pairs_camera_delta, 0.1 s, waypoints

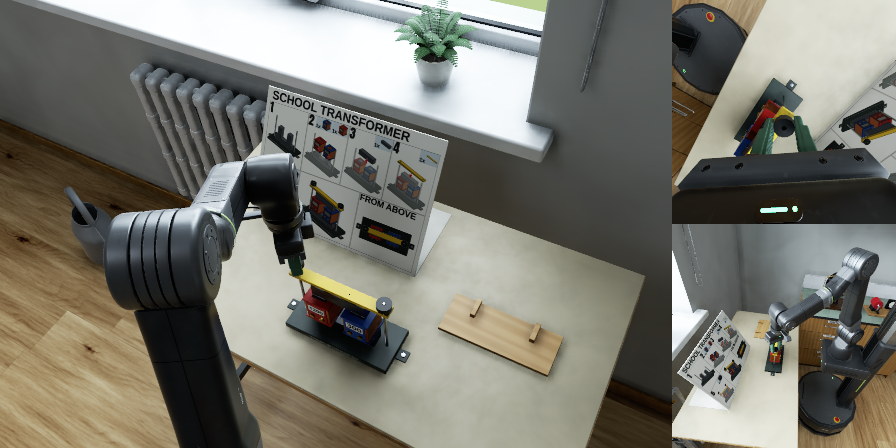R -75 70 1167, 10 63 77, -17 -75 64, 28. Base. Camera 1110, -10 -63 -77

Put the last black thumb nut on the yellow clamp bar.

position x=+0 y=+0 z=+0 rotation rx=+0.1 ry=-0.1 rz=-0.1 grip=-27 | base forward=+0 left=+0 turn_left=+0.0
